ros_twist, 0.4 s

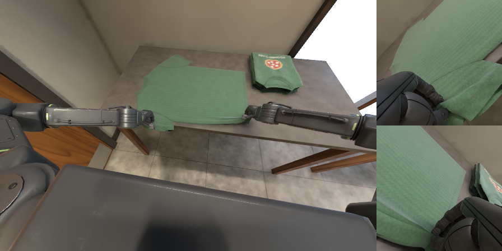R 530 -233 32, 0 0 -100, 100 0 0, 0, tips 12 37 102, 17 50 105, 4 48 104, -11 44 103, -23 45 92. L 418 252 32, -5 0 -100, -100 0 5, 0, tips 14 -38 102, 17 -50 105, 5 -46 105, -10 -42 103, -23 -44 92. Base. Camera 120 11 587, 50 8 -86, 16 -99 0

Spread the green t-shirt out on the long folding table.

right_twist: {linear: {x: -0.088, y: -0.001, z: 0.000}, angular: {x: 0.00, y: 0.00, z: 0.00}}
right_gripper: {position: 0.000}
right_thumb: {thumb_x: 0.000, thumb_y: 0.000, thumb_z: 0.000}
right_index: {index_x: 0.000, index_y: 0.000, index_z: 0.000}
right_middle: {middle_x: 0.000, middle_y: 0.000, middle_z: 0.000}
right_ring: {ring_x: 0.000, ring_y: 0.000, ring_z: 0.000}
right_little: {little_x: 0.000, little_y: 0.000, little_z: 0.000}
left_twist: {linear: {x: -0.089, y: -0.001, z: 0.002}, angular: {x: 0.01, y: 0.05, z: 0.00}}
left_gripper: {position: 0.000}
left_thumb: {thumb_x: 0.000, thumb_y: 0.000, thumb_z: 0.000}
left_index: {index_x: 0.000, index_y: 0.000, index_z: 0.000}
left_middle: {middle_x: 0.000, middle_y: 0.000, middle_z: 0.000}
left_ring: {ring_x: 0.000, ring_y: 0.000, ring_z: 0.000}
left_little: {little_x: 0.000, little_y: 0.000, little_z: 0.000}
cmd_vel: {linear: {x: 0.000, y: 0.000}, angular: {z: 0.000}}
